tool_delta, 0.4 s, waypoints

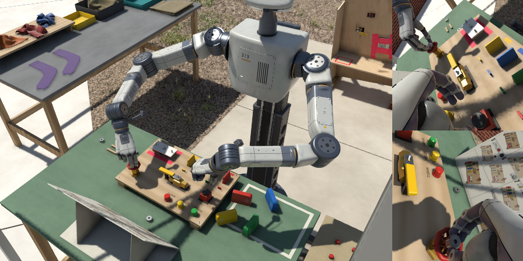R -292 1056 1036, -1 100 1, 32 1 -95, 14, tips 14 33 123, 23 63 125, 6 61 124, -10 41 58, -22 41 52. L 7 1021 897, -1 100 0, 82 1 -57, 41, tips 15 -19 124, 24 -75 126, 7 -74 125, -10 -40 66, -22 -39 60. Base. Camera 2013, -2 65 76, 100 3 0

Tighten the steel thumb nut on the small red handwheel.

R502501500499500579486t503513496i499493498m500495498r500501498l500500499 L500500500500500500501t500500500i500500500m500500500r500500500l500500500 B500500500
